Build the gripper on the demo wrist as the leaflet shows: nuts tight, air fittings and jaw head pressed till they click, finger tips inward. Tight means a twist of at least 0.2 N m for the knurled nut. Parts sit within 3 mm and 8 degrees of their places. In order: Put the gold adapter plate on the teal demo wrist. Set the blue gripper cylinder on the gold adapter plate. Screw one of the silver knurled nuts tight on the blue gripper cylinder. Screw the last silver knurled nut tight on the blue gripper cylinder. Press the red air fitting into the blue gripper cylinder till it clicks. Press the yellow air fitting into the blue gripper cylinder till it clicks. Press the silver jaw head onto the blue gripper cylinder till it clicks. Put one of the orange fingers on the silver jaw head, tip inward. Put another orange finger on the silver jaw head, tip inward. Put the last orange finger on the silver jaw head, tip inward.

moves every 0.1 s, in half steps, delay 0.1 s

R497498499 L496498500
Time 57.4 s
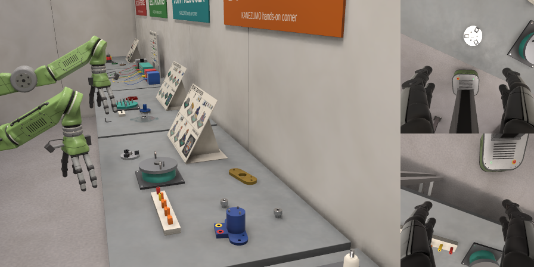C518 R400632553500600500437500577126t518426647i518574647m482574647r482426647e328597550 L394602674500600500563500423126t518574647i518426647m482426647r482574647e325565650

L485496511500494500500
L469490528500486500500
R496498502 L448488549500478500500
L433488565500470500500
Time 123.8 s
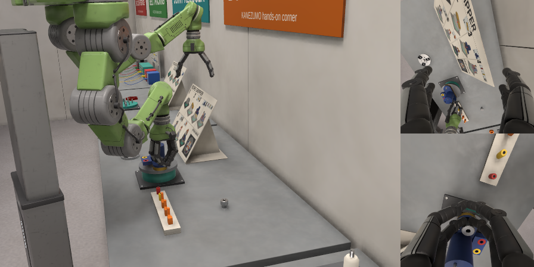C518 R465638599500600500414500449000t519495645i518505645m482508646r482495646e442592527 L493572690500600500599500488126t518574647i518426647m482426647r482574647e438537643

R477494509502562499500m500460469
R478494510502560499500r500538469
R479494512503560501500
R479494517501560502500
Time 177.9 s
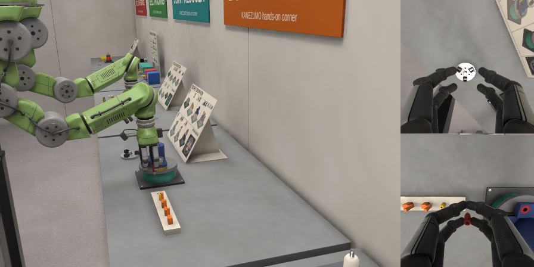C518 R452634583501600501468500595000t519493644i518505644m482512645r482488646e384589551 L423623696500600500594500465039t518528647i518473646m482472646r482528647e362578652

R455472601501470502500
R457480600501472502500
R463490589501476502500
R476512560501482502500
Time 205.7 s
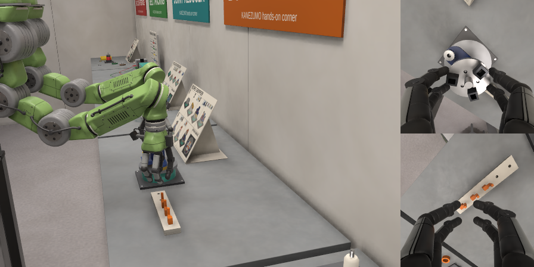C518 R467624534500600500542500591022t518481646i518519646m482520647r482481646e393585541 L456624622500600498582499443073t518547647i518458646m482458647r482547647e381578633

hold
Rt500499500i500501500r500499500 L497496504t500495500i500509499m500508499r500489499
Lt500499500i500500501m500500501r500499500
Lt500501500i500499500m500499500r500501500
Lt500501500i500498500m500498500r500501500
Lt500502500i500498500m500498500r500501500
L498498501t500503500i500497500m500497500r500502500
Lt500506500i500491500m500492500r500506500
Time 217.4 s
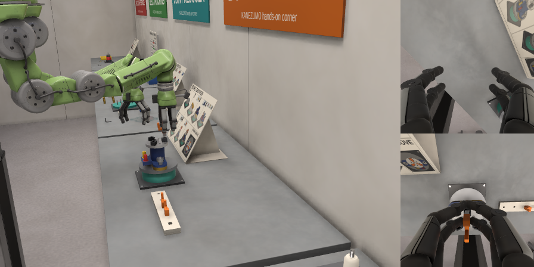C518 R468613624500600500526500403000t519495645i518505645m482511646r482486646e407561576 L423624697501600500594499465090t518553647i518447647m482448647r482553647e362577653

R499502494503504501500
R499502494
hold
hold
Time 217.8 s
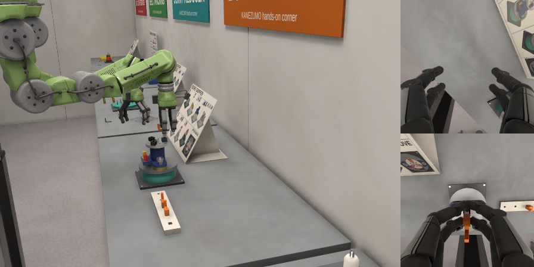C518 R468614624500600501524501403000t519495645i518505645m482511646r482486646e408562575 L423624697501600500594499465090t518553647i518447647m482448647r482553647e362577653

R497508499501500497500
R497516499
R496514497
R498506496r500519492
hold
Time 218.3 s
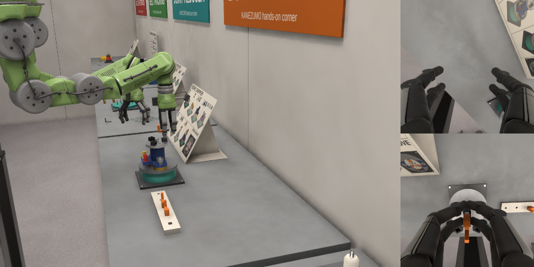C518 R468615624501600502524501403000t519495645i518505645m482511646r482487646e407563575 L423624697501600500594499465090t518553647i518447647m482448647r482553647e362577653

hold
R499490498 L501494497
R499482498
R499484498 L499496498
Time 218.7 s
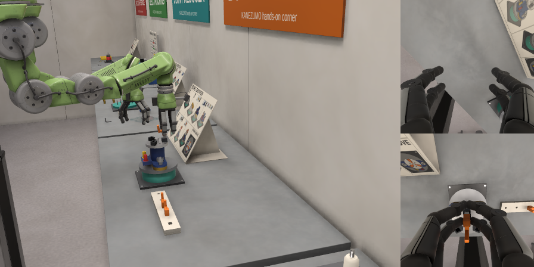C518 R468615624500600501524501403000t519495645i518505645m482511646r482486646e407563575 L423623697501600500594499465090t518553647i518447647m482448647r482553647e362577653

hold
hold
hold
hold
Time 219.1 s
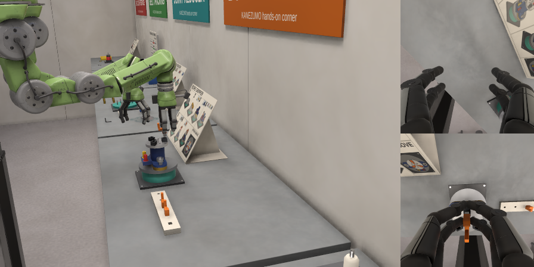C518 R468613624501600502524501403000t519495645i518505645m482511646r482486646e407562575 L424623697501600500594499465090t518553647i518447647m482448647r482553647e362577653

hold
R499500498
R499502498
hold
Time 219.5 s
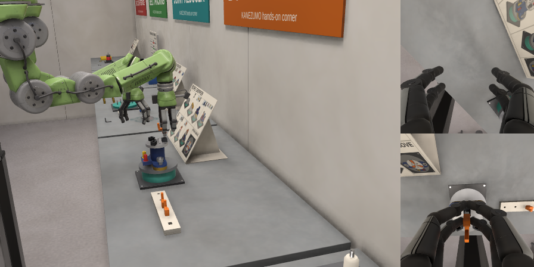C518 R468613624501600502524501403000t519495645i518505645m482511646r482486646e407562575 L424623697501600500594499465090t518553647i518447647m482448647r482553647e362577653

hold
R496500497
hold
R498508496 L498504496
R496518495
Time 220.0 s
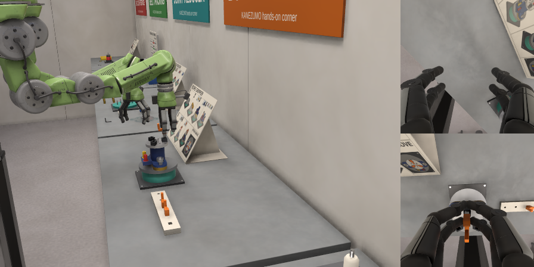C518 R468614624501600502524501403000t519495645i518505645m482511646r482486646e407562575 L424623697501600500594499465090t518553647i518447647m482448647r482553647e362577653

R496520495498498501500 L499500498
R496512495
hold
hold
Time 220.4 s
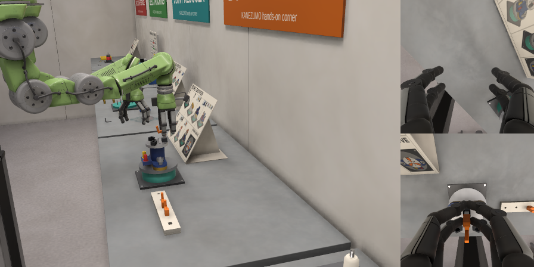C518 R467616623500600501525501403000t519495645i518505645m482511646r482486646e407563575 L423624697501600500594499465090t518553647i518447647m482448647r482553647e362577653

R501510497
R501504497 L499494498
R501498497 L499494498
R501490497
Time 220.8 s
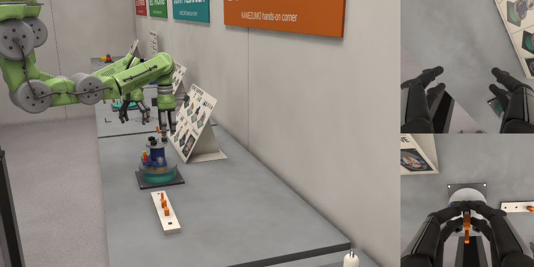C518 R467616623500600501525501403000t519495645i518505645m482511646r482486646e407563575 L423623697501600500594499465090t518553647i518447647m482448647r482553647e362577653

R499488498
R499490498
R496494497
hold
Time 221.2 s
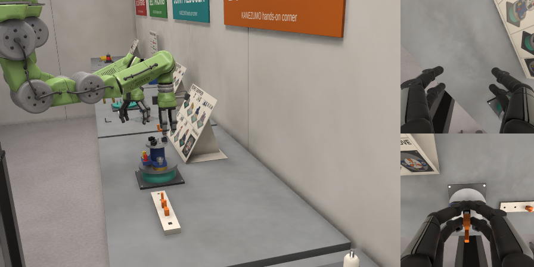C518 R468614624500600501525501403000t519495645i518505645m482511646r482486646e407562575 L424623697500600500594499465090t518553647i518447647m482448647r482553647e362577653

hold
hold
R499516498500500504500 L499504498
R497526499500500509500
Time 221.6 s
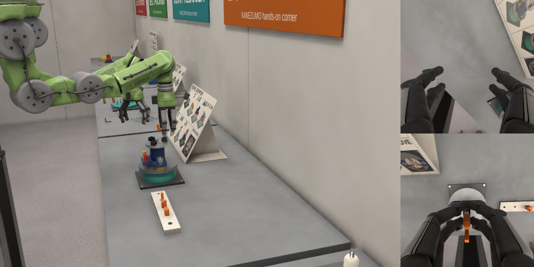C518 R468614624500600501525501403000t519495645i518505645m482511646r482486646e407562575 L423623697501600500594499465090t518553647i518447647m482448647r482553647e362577653

R497518499
hold
hold
R499504498r500516493
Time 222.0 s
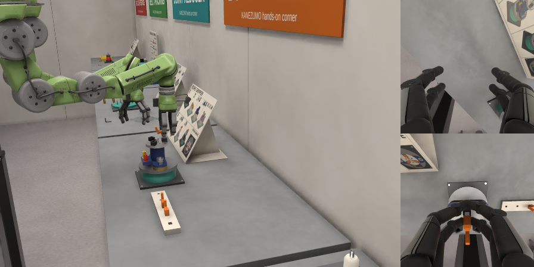C518 R467617624496600500525501403000t519495645i518505645m482509646r482489645e409562576 L423624697501600500594499465090t518553647i518447647m482448647r482553647e362577653

R499500498m500483492 L499494498
R499492498
R501482497
R501480497m500482491
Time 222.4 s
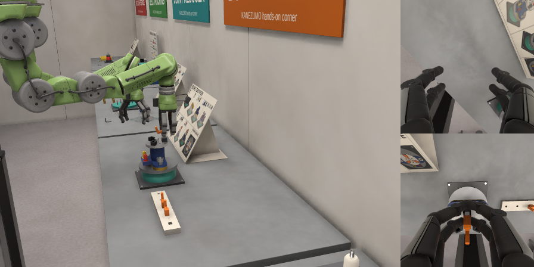C518 R467616624496600500525501403000t519495645i518505645m482509646r482488645e409562576 L423623697501600500594499465090t518553647i518447647m482448647r482553647e362577653

R499486498
hold
hold
hold
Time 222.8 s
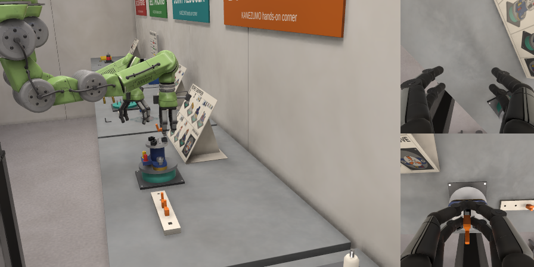C518 R468614624496600500525501403000t519495645i518505645m482510646r482487646e409561576 L424623697501600500594499465090t518553647i518447647m482448647r482553647e362577653

hold
R502504499495500513500
R504508498491498527500
R504508500490498534500
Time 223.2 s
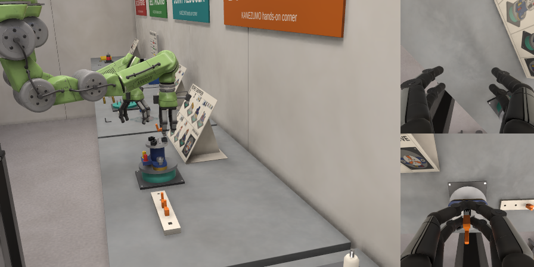C518 R467614624493600499525501403000t519495645i518505645m482511646r482486646e411559577 L423623697501600500594499465090t518553647i518447647m482448647r482553647e362577653

R503508501491498533500e564464532 Le503498501
R500504500496500520500e540480519
hold
R496496495500500500500
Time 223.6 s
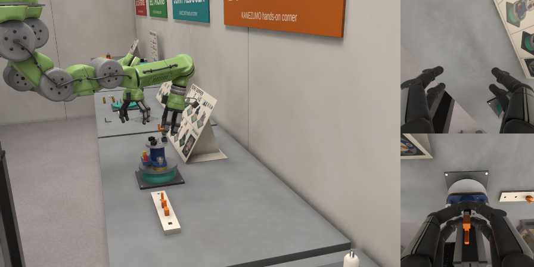C518 R468617624472596492526500403000t519495645i518505645m482511646r482486646e422552583 L424623697500600500594499465090t518553647i518447647m482448647r482553647e362577653

hold
R496498495
hold
hold
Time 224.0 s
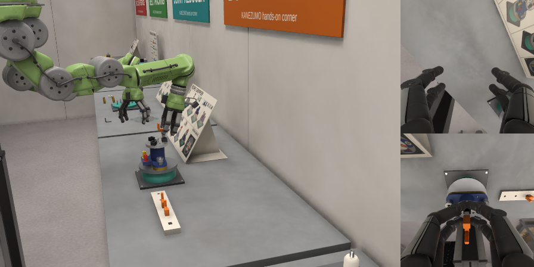C518 R468616624472596492526499403000t519495645i518505645m482511646r482486646e422551583 L423623697501600500594499465090t518553647i518447647m482448647r482553647e362576653

R501498497503500496500
R500496496505500491500
R497496495
hold
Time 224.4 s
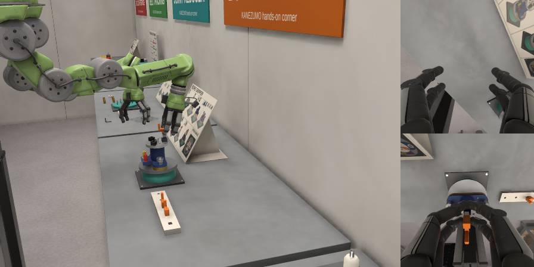C518 R468616624475597493526500403000t519495645i518505645m482511646r482486646e421553582 L424623697500600500594499465090t518553647i518447647m482448647r482553647e362576653

hold
R499500498
hold
R499504498
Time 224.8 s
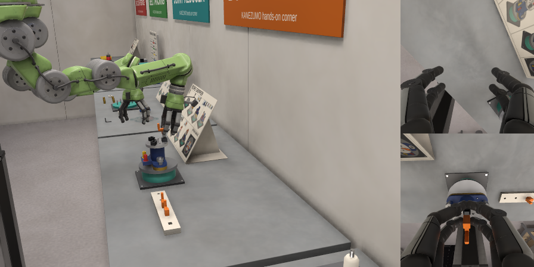C518 R468616624476597494526500403000t519495645i518505645m482511646r482486646e420553582 L423623697501600500594499465090t518553647i518447647m482448647r482553647e362576653

R496512497502502499500
R494514496
hold
hold
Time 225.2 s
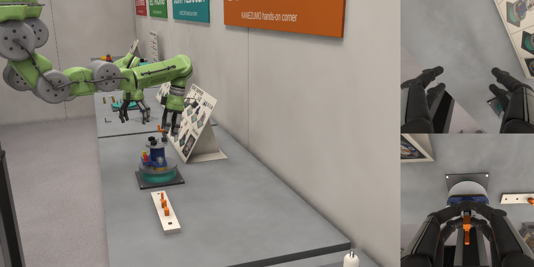C518 R468617624476597495525501403000t519495645i518505645m482511646r482487646e420554582 L423623697501600500594499465090t518553647i518447647m482448647r482553647e362576653

hold
R499504498
R499496498
R499486498
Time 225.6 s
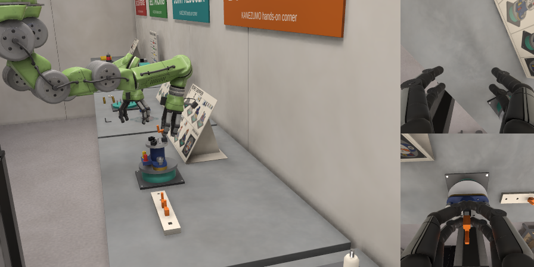C518 R468617624476597495525501403000t519495645i518505645m482511646r482487646e420554582 L423623697501600500594499465090t518553647i518447647m482448647r482553647e362576653

R497486499
hold
hold
hold
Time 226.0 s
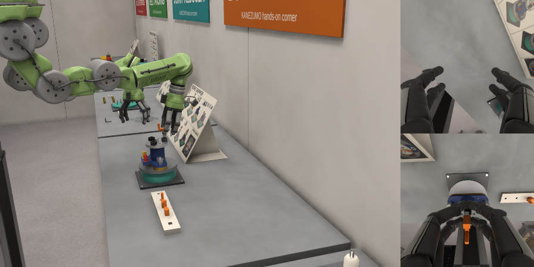C518 R468616624476597495525501403000t519495645i518505645m482511646r482486646e420553582 L424623697500600500594499465090t518553647i518447647m482448647r482553647e362576653

R498498496
hold
R500506496499500503500
R502516495498502505500
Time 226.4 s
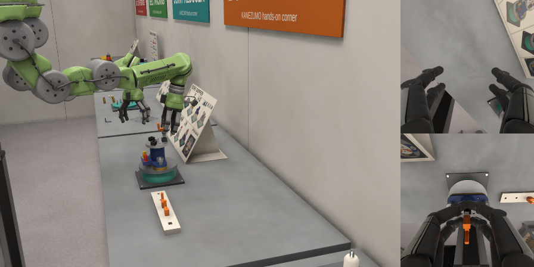C518 R468616624476597495525501403000t519495645i518505645m482511646r482486646e420553582 L423623697501600500594499465090t518553647i518447647m482448647r482553647e362576653

R504518494499502507500
R502510495
hold
hold
